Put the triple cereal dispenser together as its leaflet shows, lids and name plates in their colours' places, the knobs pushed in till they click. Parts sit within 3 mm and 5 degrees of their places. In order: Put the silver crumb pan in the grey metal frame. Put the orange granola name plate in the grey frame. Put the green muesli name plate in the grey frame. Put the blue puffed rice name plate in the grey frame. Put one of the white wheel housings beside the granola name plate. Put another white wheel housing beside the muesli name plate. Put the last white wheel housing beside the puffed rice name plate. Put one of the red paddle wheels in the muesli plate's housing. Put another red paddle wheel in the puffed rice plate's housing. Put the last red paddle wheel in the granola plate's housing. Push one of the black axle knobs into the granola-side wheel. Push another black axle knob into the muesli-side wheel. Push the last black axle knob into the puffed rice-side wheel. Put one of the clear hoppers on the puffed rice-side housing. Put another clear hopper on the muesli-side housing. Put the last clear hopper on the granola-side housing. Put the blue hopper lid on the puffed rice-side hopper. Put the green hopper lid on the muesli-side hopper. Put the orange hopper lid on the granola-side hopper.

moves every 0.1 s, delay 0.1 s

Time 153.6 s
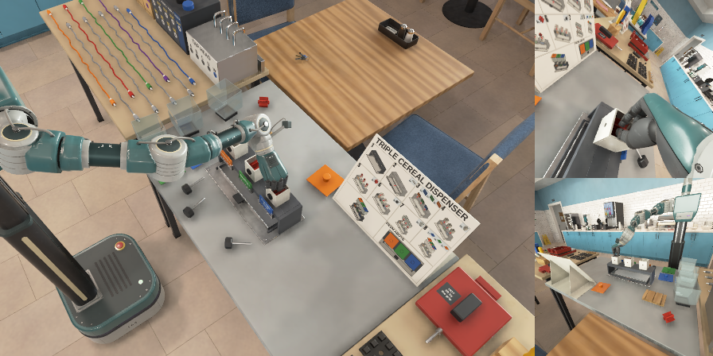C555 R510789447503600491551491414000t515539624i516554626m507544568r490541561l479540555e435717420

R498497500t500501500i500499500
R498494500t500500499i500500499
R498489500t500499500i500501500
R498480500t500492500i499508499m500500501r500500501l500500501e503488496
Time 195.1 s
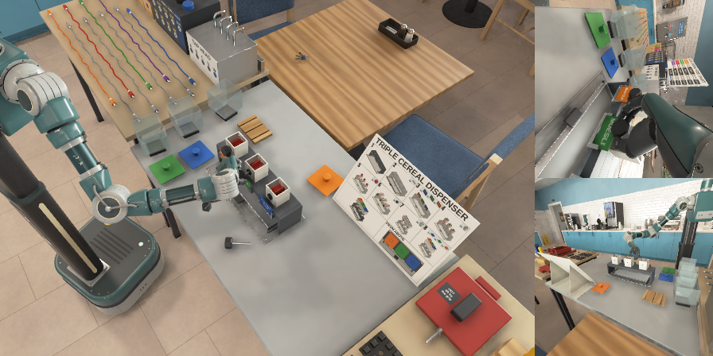C555 R479795462550578537441499581031t515523624i524569626m506569625r490543556l478542551e394755411

hold
Rt503533488m500484494
R500500501
R498500499
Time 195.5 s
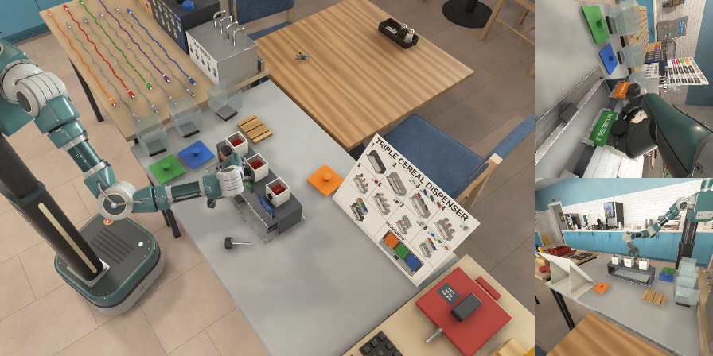C555 R481794463550578537441499581031t515523624i524569625m506569625r490543556l478542551e395755411

R497500499
R496500499
R496500499t503532489m499485494
hold
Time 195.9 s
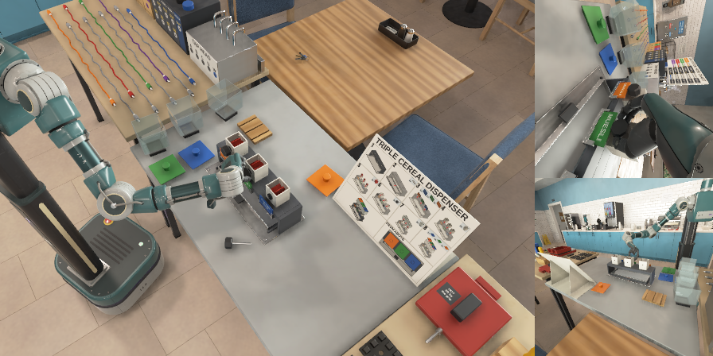C555 R480795463550578537441499581031t515523624i524569626m507569625r490543556l478542551e394755411

hold
Rt503531489i498484495
hold
Rt503530490
hold
R497499499
hold
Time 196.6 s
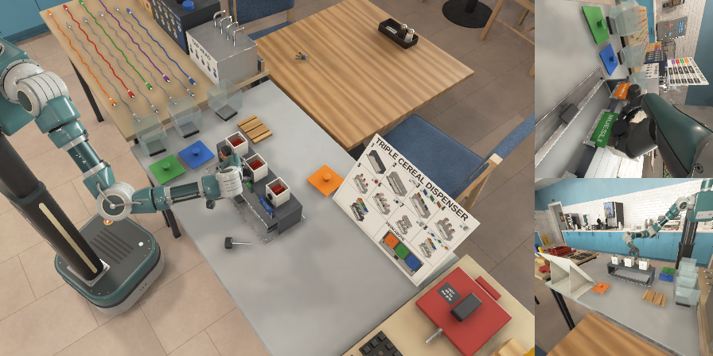C555 R480795463550578537442499581031t515523624i524569625m507569625r490543556l478542551e394755411

hold
hold
R500499500
R501499501t502523493i498488497m499489496
